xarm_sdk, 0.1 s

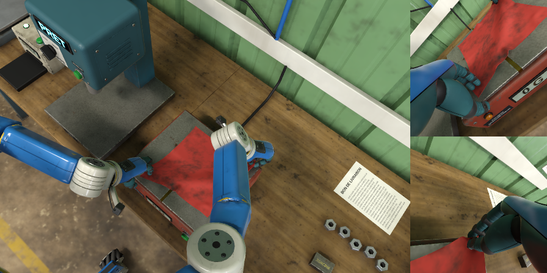R 743 -108 16, -1 0 -100, 77 -64 0, 0, tips 14 38 125, 22 50 126, 4 49 125. L 463 102 18, -5 0 -100, -100 0 5, 41, tips 16 -39 124, 21 -95 125, 4 -96 125. Base. Camera 305 -215 937, 39 26 -89, 65 -76 6
right.set_servo_cartesian([743.4, -108.5, 16.0, -179.7, 0.2, 50.1])
right.set_gripper_position(0)
right.move_thumb(14.4, 37.9, 125.3)
right.move_index(21.7, 50.4, 125.5)
right.move_middle(4.1, 49.0, 125.2)
left.set_servo_cartesian([462.9, 101.6, 17.6, 176.9, 0.1, -89.8])
left.set_gripper_position(361)
left.move_thumb(15.7, -39.4, 124.2)
left.move_index(20.7, -94.8, 125.4)
left.move_middle(4.4, -95.7, 125.0)
base.move(0.0, 0.0, 0.0)

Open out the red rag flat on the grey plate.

right.set_servo_cartesian([744.8, -109.4, 15.7, -179.8, 0.2, 50.1])
right.move_thumb(15.4, 47.9, 122.3)
right.move_index(20.7, 43.4, 123.5)
right.move_middle(4.1, 46.9, 124.2)
left.set_servo_cartesian([462.3, 102.4, 14.4, 176.1, 0.1, -89.7])
left.set_gripper_position(359)
left.move_middle(4.1, -95.2, 125.1)
